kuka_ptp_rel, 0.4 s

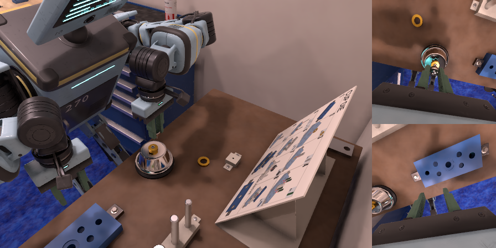R joints 129 61 -76 119 -77 106 70, 429 -290 132, 0 0 -100, -16 -99 0, 44. L joints 139 8 -88 91 -73 94 -96, 455 -32 142, 0 0 -100, 0 -100 0, 20. Torso joints 338. Base. Camera 836 -423 638, -44 61 -66, 81 58 0

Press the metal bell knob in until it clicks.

L: PTP_REL {A1 -1.04, A2 -0.85, A3 -0.57, A4 1.63, A5 -0.97, A6 -1.35, A7 2.16}
L: GRIP(0.1)
